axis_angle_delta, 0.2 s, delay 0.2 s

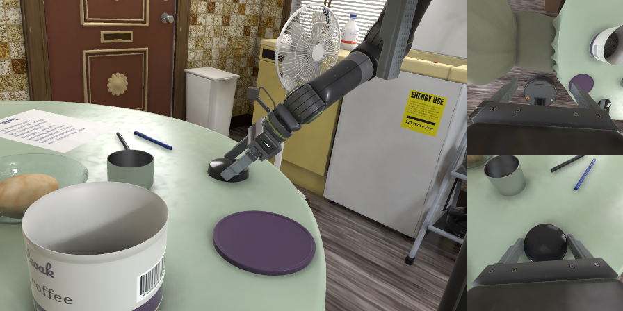R 319 -500 21, 44 -51 -74, -76 -65 0, 89. L 620 -18 344, 0 0 -100, 0 -100 0, 110. Camera 928 44 386, -69 -61 -39, -69 72 10

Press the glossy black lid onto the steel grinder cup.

right position: 0.1 0.0 2.7; rotation: -0.88 -0.17 0.45 0.1; gripper: 7.5
left position: 0.0 0.0 0.0; rotation: -0.66 -0.75 -0.08 0.1
